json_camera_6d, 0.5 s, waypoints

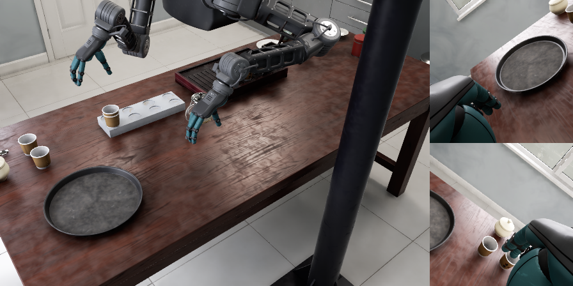R -417 -228 1478, 0 79 62, -78 38 -49, 96, tips 15 -12 123, 21 106 124, 4 106 125, -13 107 122. L -34 -42 1355, -1 79 61, 78 -38 49, 96, tips 15 12 123, 21 -106 124, 4 -106 125, -13 -107 122. Base. Camera 1767, 0 -79 -61
{"right": {"position": [-0.417, -0.228, 1.478], "rotation": [0.625, 0.482, -0.614, -0.781, 0.381, -0.495], "gripper": 0.096, "thumb": [0.015, -0.012, 0.123], "index": [0.021, 0.106, 0.124], "middle": [0.004, 0.106, 0.125], "ring": [-0.013, 0.107, 0.122]}, "left": {"position": [-0.034, -0.042, 1.355], "rotation": [-0.624, -0.483, 0.614, 0.781, -0.381, 0.495], "gripper": 0.096, "thumb": [0.015, 0.012, 0.123], "index": [0.021, -0.106, 0.124], "middle": [0.004, -0.106, 0.125], "ring": [-0.013, -0.107, 0.122]}, "base": [0.000, 0.000, 0.000]}

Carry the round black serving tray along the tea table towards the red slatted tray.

{"right": {"position": [-0.417, -0.191, 1.469], "rotation": [0.754, 0.415, -0.509, -0.656, 0.439, -0.614], "gripper": 0.073, "thumb": [0.015, 0.005, 0.124], "index": [0.021, 0.089, 0.126], "middle": [0.004, 0.090, 0.125], "ring": [-0.012, 0.091, 0.122]}, "left": {"position": [-0.085, -0.007, 1.330], "rotation": [-0.753, -0.443, 0.487, 0.656, -0.441, 0.613], "gripper": 0.073, "thumb": [0.015, -0.005, 0.124], "index": [0.021, -0.089, 0.126], "middle": [0.004, -0.090, 0.125], "ring": [-0.013, -0.090, 0.122]}, "base": [0.000, 0.000, 0.000]}
